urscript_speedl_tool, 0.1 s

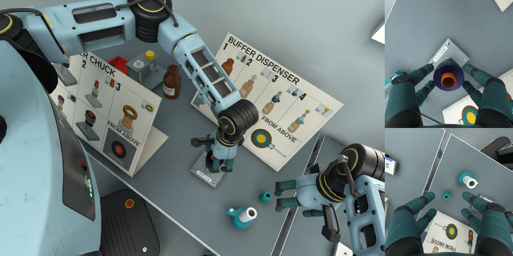R 303 495 115, 0 100 0, -99 0 14, 49, tips 19 -33 131, 19 32 131, -19 33 131, -19 -33 131. L 145 594 264, -1 100 0, -12 0 99, 54, tips 19 35 131, 19 -35 131, -19 -35 131, -19 35 131. Base. Camera 695, 10 85 52, 99 -12 0

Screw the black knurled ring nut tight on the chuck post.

speedl(in_tool([0.000, 0.000, 0.000, 0.00, 0.00, 0.00]), a=5) # right
rq_move(143) # right
set_thumb([0.000, 0.000, 0.000]) # right
set_index([0.000, 0.000, 0.000]) # right
set_middle([0.000, 0.000, 0.000]) # right
set_ring([0.000, 0.000, 0.000]) # right
speedl(in_tool([0.006, -0.006, -0.005, -0.01, 0.01, 0.50]), a=5) # left
rq_move(147) # left
set_thumb([0.001, -0.063, -0.001]) # left
set_index([0.000, 0.065, 0.001]) # left
set_middle([0.000, 0.057, -0.005]) # left
set_ring([0.000, -0.057, 0.000]) # left
set_base([0.000, 0.000, 0.00])
